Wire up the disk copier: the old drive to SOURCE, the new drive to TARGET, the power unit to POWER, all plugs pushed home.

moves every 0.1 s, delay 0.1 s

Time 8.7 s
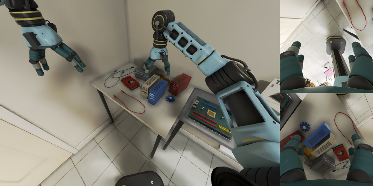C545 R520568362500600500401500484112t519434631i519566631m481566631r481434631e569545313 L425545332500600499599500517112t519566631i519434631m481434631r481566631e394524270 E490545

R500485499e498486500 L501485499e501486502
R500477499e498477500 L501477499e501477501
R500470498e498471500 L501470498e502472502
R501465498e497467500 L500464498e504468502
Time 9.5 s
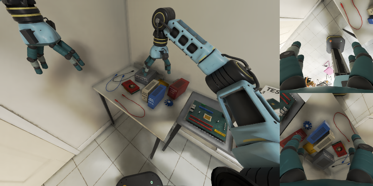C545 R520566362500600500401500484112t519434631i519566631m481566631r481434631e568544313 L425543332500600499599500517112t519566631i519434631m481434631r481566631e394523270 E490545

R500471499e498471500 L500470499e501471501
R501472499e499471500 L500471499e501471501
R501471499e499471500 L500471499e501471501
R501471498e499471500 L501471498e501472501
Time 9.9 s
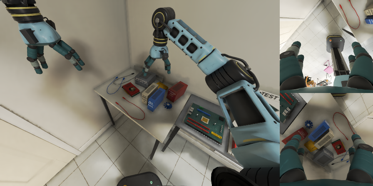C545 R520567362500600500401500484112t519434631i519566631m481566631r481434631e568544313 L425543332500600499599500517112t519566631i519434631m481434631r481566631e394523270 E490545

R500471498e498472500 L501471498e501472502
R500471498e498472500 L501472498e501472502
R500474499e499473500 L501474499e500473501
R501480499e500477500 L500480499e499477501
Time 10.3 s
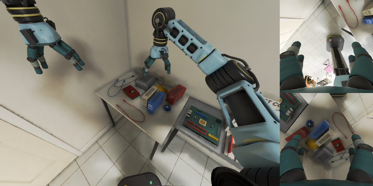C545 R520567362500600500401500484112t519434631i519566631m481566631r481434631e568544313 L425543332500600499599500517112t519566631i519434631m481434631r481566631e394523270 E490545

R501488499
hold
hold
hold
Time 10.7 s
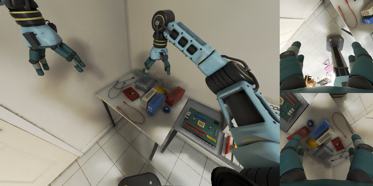C545 R520568362500600500401500484112t519434631i519566631m481566631r481434631e569545313 L425545332500600499599500517112t519566631i519434631m481434631r481566631e394524270 E490545

hold
L501498498
hold
L501499498
L503501499500500499500
L508505499500501496500
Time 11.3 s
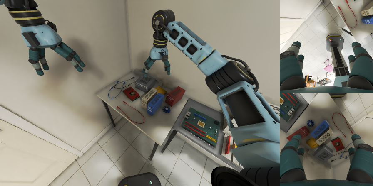C545 R520568362500600500401500484112t519434631i519566631m481566631r481434631e569545313 L425544332500600499599500517112t519566631i519434631m481434631r481566631e394523270 E490545

L516510499499502490500
L527516498498503483500
L538520497496504476500e494516504
L549521494494503469500e492520503
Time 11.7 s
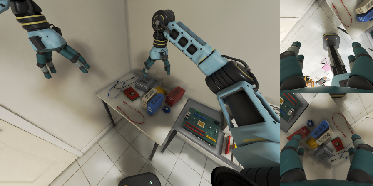C545 R520568362500600500401500484112t519434631i519566631m481566631r481434631e569545313 L432549332514599497598486514112t519566631i519434631m481434631r481566631e392527271 E490545

L559519490491502461500e490525502
L567513486487499454500e489530502
L570503482483495448500e487537501
L570489481477491442500e486540498
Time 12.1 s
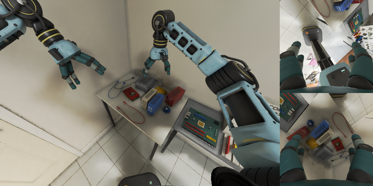C545 R520568362500600500401500484112t519434631i519566631m481566631r481434631e569545313 L452554328554583486584448517112t519566631i519434631m481434631r481566631e389535271 E490545

L563473483470486438500e484545493
L550459490462481435500e484547490
L532449502453476434500e484548486
L510447518443473434500e484549480
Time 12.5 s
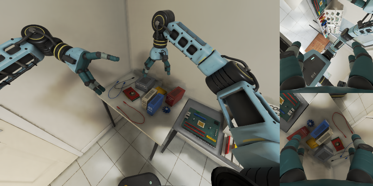C545 R520569362500600500401500484112t519434631i519566631m481566631r481434631e569545313 L470545324591535479541421545112t519566631i519434631m481434631r481566631e386545270 E490545

L487455536433470436500e484547475
L466474553423470439500e485544471
L450505565414472443500
L442542568407475447500
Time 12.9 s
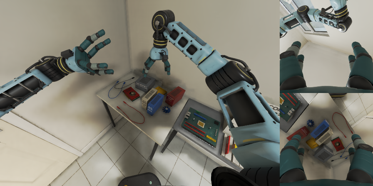C545 R520568362500600500401500484112t519434631i519566631m481566631r481434631e569545313 L465530338590460519471479594112t519566631i519434631m481434631r481566631e379561260 E490545

L443582561400478451500
L452617544397481459500
L465634522402483473500
L473628503416485493500e494507475
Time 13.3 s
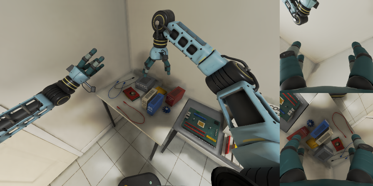C545 R520568362500600500401500484112t519434631i519566631m481566631r481434631e569545313 L448559357561477576468580550112t519566631i519434631m481434631r481566631e376571248 E490545

L474608490432488512500e495498485
L471586480445492525500e497496493
L465569472452495531500e498494498
L460556464456497532500e498494499
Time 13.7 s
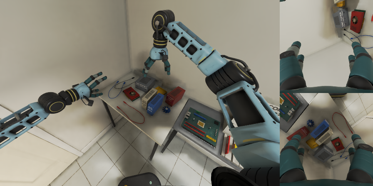C545 R520568362500600500401500484112t519434631i519566631m481566631r481434631e569545313 L439591353550540577451586487112t519566631i519434631m481434631r481566631e374570243 E490545

L457545456459499531500e499494501
L455534450461500529500e499493502
L456525447463501527500e499495502
L458516446465502524500e500496503
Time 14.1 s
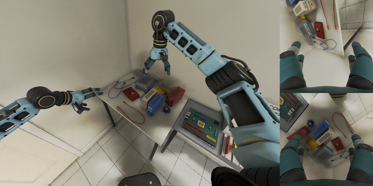C545 R520568362500600500401500484112t519434631i519566631m481566631r481434631e569545313 L425605338530580552429555456112t519566631i519434631m481434631r481566631e373568242 E490545

L461509446467502522500e500497504
L464502449470502519500e500497503
L468498453473502517500e500499503
L472494459477502514500e501499504
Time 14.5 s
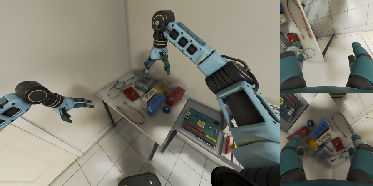C545 R520568362500600500401500484112t519434631i519566631m481566631r481434631e569545313 L412608321512597522419523446112t519566631i519434631m481434631r481566631e373566241 E490545

L477493465480502512500
L482493472485501509500
L487494479489501507500
L492496487493500505500
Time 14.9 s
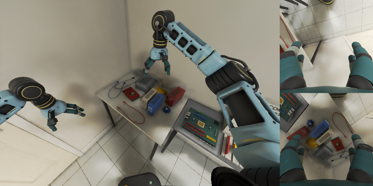C545 R520568362500600500401500484112t519434631i519566631m481566631r481434631e569545313 L406606311502600504417504445112t519566631i519434631m481434631r481566631e373565241 E490545

L497497493
hold
hold
hold
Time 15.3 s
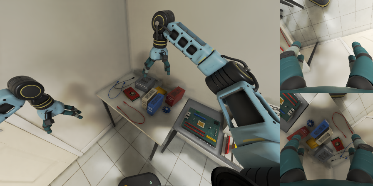C545 R520568362500600500401500484112t519434631i519566631m481566631r481434631e569545313 L405606310500600501417500444112t519566631i519434631m481434631r481566631e373565242 E490545

hold
hold
L501499498
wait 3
L501499499 B500500499
B501502495
B503506489
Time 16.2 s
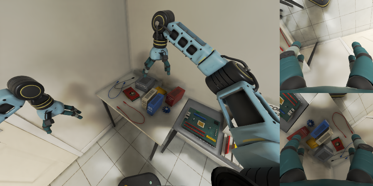C545 R520568363500600500401500484112t519434631i519566631m481566631r481434631e569545313 L405605309500600501417500444112t519566631i519434631m481434631r481566631e373565242 E490545

B506510481
B508514473
B510518465
B512521458
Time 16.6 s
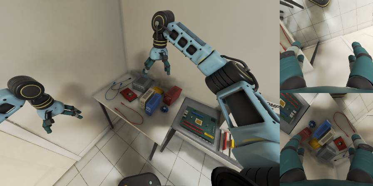C545 R520569363500600500401500484112t519434631i519566631m481566631r481434631e569545313 L404605310500600501417500444112t519566631i519434631m481434631r481566631e373565242 E490545

B515524452
B517527446
B518531440
B520533434
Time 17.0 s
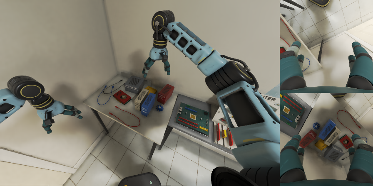C545 R520569363500600500401500484112t519434631i519566631m481566631r481434631e569545313 L404605310500600501417500444112t519566631i519434631m481434631r481566631e373565242 E490545

B522535429
B524537425
B524539421
B526540418
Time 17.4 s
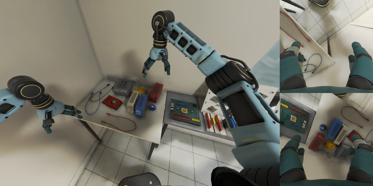C545 R520568363500600500401500484112t519434631i519566631m481566631r481434631e569545313 L405605310500600501417500444112t519566631i519434631m481434631r481566631e373565242 E490545

B527541415
B527542414
B527543413
B528544412
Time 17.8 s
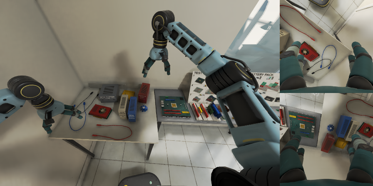C545 R520568363500600500401500484112t519434631i519566631m481566631r481434631e569545313 L405605310500600501417500444112t519566631i519434631m481434631r481566631e373565242 E490545

B528543412
B527542413
B527542415
B526541417
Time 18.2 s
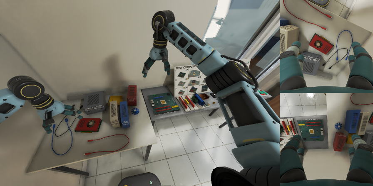C545 R520568363500600500401500484112t519434631i519566631m481566631r481434631e569545314 L405606310500600501417500444112t519566631i519434631m481434631r481566631e375565237 E490545

B525540420
B524538424
B523536428
B521533432
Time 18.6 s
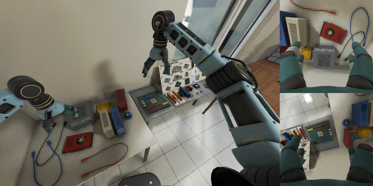C545 R520568363500600500401500484112t519434631i519566631m481566631r481434631e570545313 L405605310500600501417500444112t519566631i519434631m481434631r481566631e373565242 E490545

B519531438
B517528444
B515525450
B513522456
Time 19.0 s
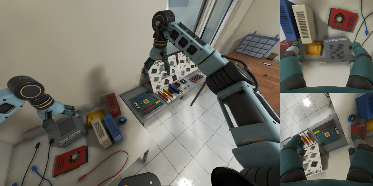C545 R520568362500600500401500484112t519434631i519566631m481566631r481434631e570545313 L405605309500600501417500444112t519566631i519434631m481434631r481566631e373565242 E490545

B511519463
B509515470
B506511478
B504507486
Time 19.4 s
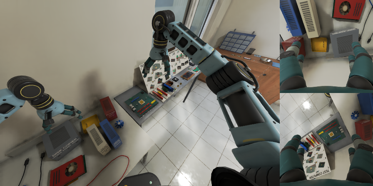C545 R520568362500600500401500484112t519434631i519566631m481566631r481434631e570545313 L405606309500600501417500444112t519566631i519434631m481434631r481566631e374565240 E490545

B502503493
hold
hold
hold
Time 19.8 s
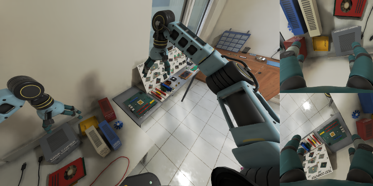C545 R520568362500600500401500484112t519434631i519566631m481566631r481434631e569545313 L405605309500600501417500444112t519566631i519434631m481434631r481566631e373565242 E490545

hold
hold
E513503
E540510
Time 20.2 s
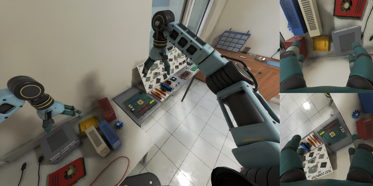C545 R520568362500600500401500484112t519434631i519566631m481566631r481434631e569545313 L405605310500600501417500444112t519566631i519434631m481434631r481566631e373565242 E490545

E574520
E606528
E627534
E633535
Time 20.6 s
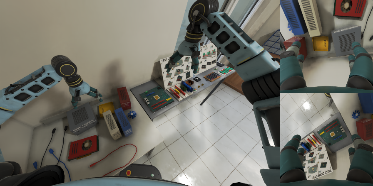C551 R566567346500600500402500521112t519434631i519566631m481566631r481434631e594543282 L439604339500600501402500479112t519566631i519434631m481434631r481566631e385564288 E512551

E623532
E596525
E560516
hold
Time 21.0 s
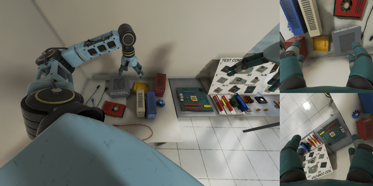C557 R608565307500600500421500561112t519434631i519566631m481566631r481434631e605541237 L491602356500600501403500523112t519566631i519434631m481434631r481566631e420562333 E538557

hold
hold
hold
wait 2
L491505500500501500500t500498500i500501500m500501500r500499500
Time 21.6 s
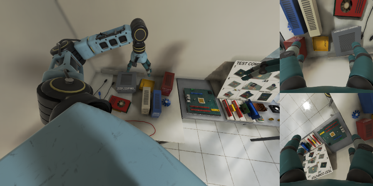C558 R611565303500600500424500565112t519434631i519566631m481566631r481434631e605541233 L496602356500600501404500527112t519566631i519434631m481434631r481566631e424562336 E540558

L480512501499503501500t500494502i500509503m500509503r500491503
L463523504498506501500t500496500i500505500m500505500r500495500
L449533506497509502500t500491499i500509499m500509499r500491499
L438541509497511502500t500493500i500506500m500506500r500494500
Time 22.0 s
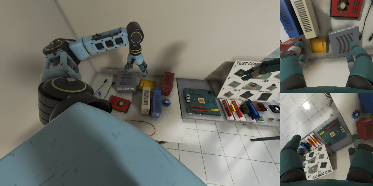C558 R611565303500600500424500565112t519434631i519566631m481566631r481434631e605541233 L487608357499600499405500532102t519559632i519441632m481441632r481559632e416558332 E540558

L433546510496511502500t500492501i500512502m500512502r500488502
L431548512496512502500t500497499i500503499m500503499r500498499
L430548514497512502500t500492499i500508499m500508499r500492499
L428547513497512502500t500491497i500507498m500507498r500493498
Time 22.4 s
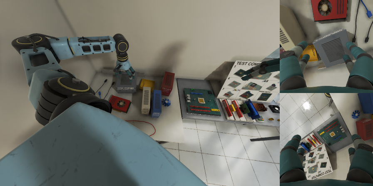C558 R611565303500600500424500565112t519434631i519566631m481566631r481434631e605541233 L467623361497600494410500544085t519551631i519449632m481449632r481551632e406549325 E540558

L427545512497512503500t500488491i500510494m500510494r500491495
L426544510497512503500t500489488i500511487m500511487r500489487
L427544510497512503500t500488487i500516482m500516482r500484482
L428545510497512503500t500490490i500513485m500513485r500486485
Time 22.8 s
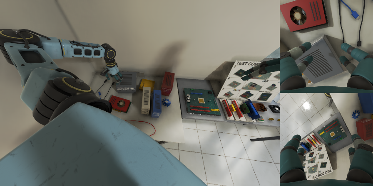C558 R611565303500600500424500565112t519434631i519566631m481566631r481434631e605541233 L444637365494599491417500555055t519535619i519464621m481464621r481536621e403544322 E540558

L432547510497512503500t500491491i500510489m500510489r500489489
L445551507497511503500t500497498i500503499m500503499r500497499
L462554504498510503500t500492496i500511496m500511496r500489496
L480550500499507502500t500498498i500502498m500502498r500498498
